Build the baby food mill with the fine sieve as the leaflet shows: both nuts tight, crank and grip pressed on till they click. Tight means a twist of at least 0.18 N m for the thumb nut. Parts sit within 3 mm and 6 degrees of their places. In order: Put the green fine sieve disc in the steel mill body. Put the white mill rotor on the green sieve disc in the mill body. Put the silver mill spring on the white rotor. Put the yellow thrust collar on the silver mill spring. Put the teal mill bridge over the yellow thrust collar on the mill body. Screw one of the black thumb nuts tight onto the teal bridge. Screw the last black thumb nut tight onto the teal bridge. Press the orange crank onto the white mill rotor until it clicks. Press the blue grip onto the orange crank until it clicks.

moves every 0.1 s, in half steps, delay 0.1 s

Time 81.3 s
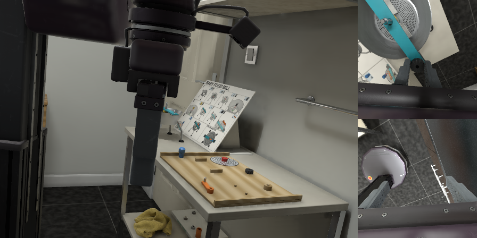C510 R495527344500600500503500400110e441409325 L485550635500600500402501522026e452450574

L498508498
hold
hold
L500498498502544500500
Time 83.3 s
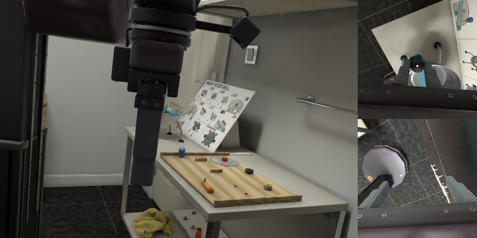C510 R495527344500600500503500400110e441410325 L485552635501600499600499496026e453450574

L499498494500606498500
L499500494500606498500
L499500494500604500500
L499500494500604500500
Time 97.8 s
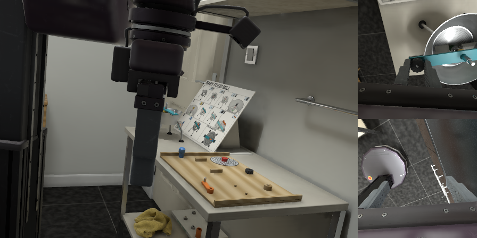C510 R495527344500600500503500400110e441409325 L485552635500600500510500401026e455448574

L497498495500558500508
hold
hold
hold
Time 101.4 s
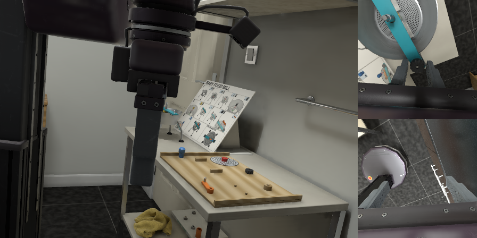C510 R495527344500600500503500400110e441409325 L485553635500600500401500512034e454449574

hold
hold
hold
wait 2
L500498498500544498500
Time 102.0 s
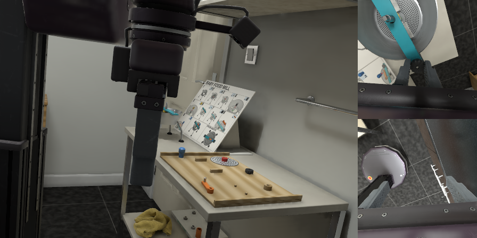C510 R495527344500600500503500400110e441409325 L485552635500600500401500512026e454449574

L500498498502586498500
L500498498502600498500
L500498498500600498500
L500498498500600498500
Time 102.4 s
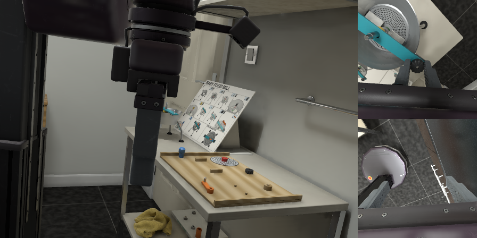C510 R495527344500600500503500400110e441409325 L484553635500600500420500559026e454448574

L500498498500602498500
L502498498500600498500
L501498496500600498500
L501498496500600498500
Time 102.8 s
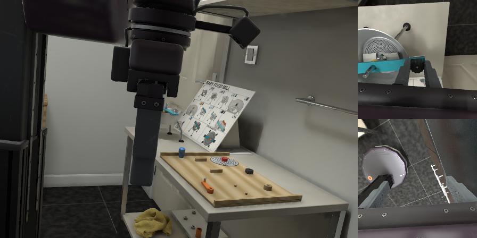C510 R495527344500600500503500400110e441409325 L484553635500600500484500599026e454448574

L501498496500600498500
L501498494500600498500
L501498494500596498500
L501498494500572498500
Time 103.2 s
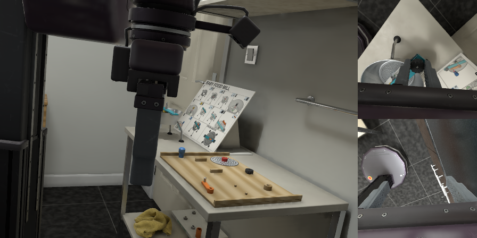C510 R495527344500600500503500400110e441410325 L485553635501600500557500582025e454448574

L499498494500546498500
L499498494500536498500
L499498494500534498500
L499500494500532498500
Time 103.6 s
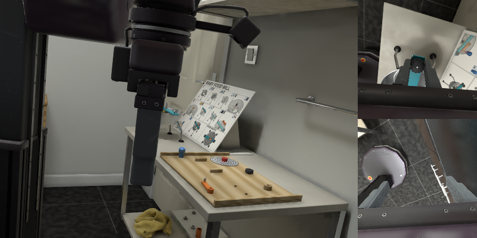C510 R495527344500600500503500400110e441409325 L485552635501600500586500551025e454447574

L499500494500532498500
L499500494500534498500
L501500494500534498500
L501500494500532500500
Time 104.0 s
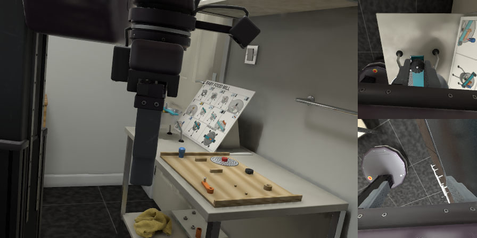C510 R495527344500600500503500400110e441409325 L485552635501600500596499527025e454447574

L499500494500532500500
L499500494500532498500
L499500494500532498500
L498498492500534498500
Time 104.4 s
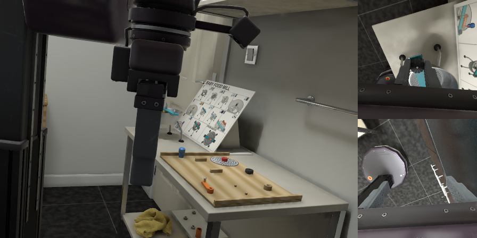C510 R495527344500600500503500400110e441409325 L485553635501600500600499502025e455448574

L498498492500534498500
L499498494500532498500
L499500494498532498500
L499500494498534498500
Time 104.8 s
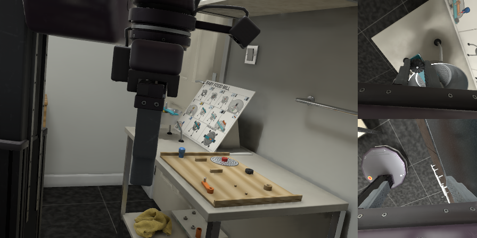C510 R495527344500600500503500400110e441409325 L485552635500600500597500476025e455447574

L501498494500538498500
L498498492500560498500
L498498492500582498500
L499498494500578498500
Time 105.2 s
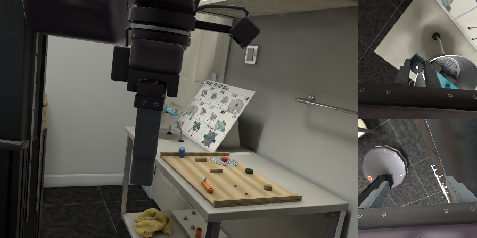C510 R495527344500600500503500400110e441409325 L485553635500600500583500445025e455447574

L499498494500560498500e498514498
L497498495498538500500
L499496496500486500500e502500502
hold
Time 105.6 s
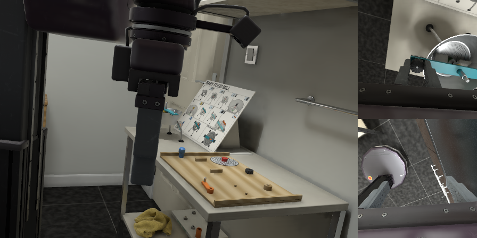C510 R495526344500600500503500400110e442409325 L485553635500600499551499414025e455449574

hold
hold
hold
L500496498500518500500
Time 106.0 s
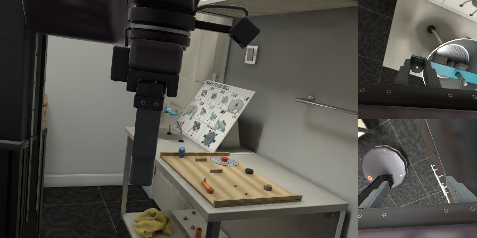C510 R495527344500600500503500400110e441409325 L485553635500600500561499421025e455447574

L500496498500538500500
L497496497500546500500
L497496497500546500500
L497496497500548500500
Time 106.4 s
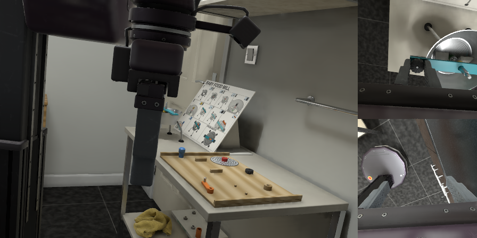C510 R495527344500600500503500400110e441409325 L485553635500600499542499409025e455448574

L497496497500546500500
L497496497500534500500
L495496497500524500500
L497496497500520498500
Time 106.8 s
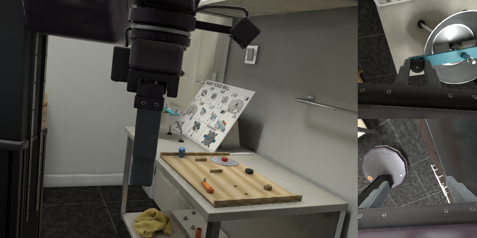C510 R495527344500600500503500400110e441409325 L485553635500600499513499401026e456448574

L497496497500518500500
L495496497500518500500
L495496497500516500500
L497496497500498500500
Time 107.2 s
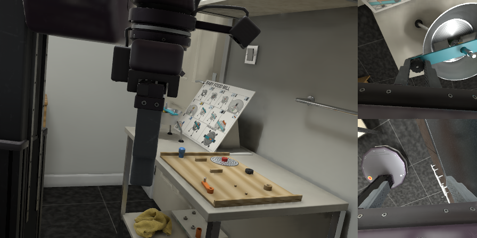C510 R495527344500600500503500400110e441409325 L485553635500600499500499400026e456447574

hold
hold
hold
hold
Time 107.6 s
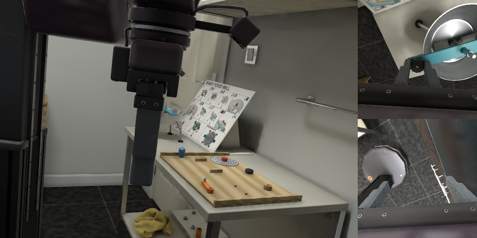C510 R495527344500600500503500400110e441409325 L485553635500600499501499400026e456447574

L497496497500500500514
L497496497500500500511
hold
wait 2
L497498497
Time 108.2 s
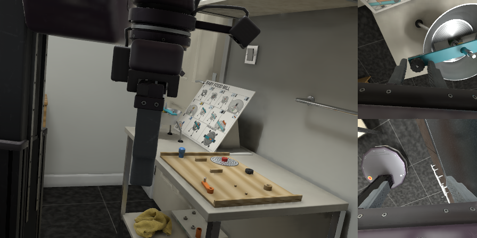C510 R495527344500600500503500400110e441409325 L485552635500600499501499400040e456447574

hold
L500478498
L501452496502498500500
L515438474502488500500
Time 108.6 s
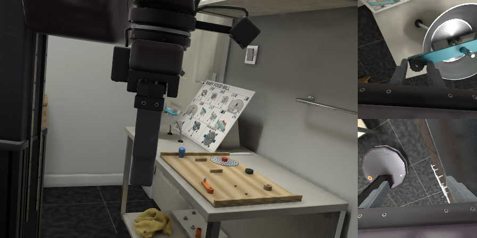C510 R495527344500600500503500400110e441409325 L485551635500600499501499400037e456446574

L531438448502476500505
L545456430500466500500
L555480418500460500500
L560498414500460500500
